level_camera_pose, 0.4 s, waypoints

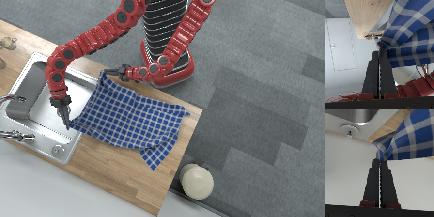R -475 997 113, 4 57 -82, 100 -1 4, 2. L -305 1036 391, -94 29 18, -18 1 -98, 2. Camera 1138, 0 98 18, 100 0 0
R381749278504557418600499504002 L424759348406529518482501402002

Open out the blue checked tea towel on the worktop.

R372760283492566426599500489000 L415768352407534514485500401000
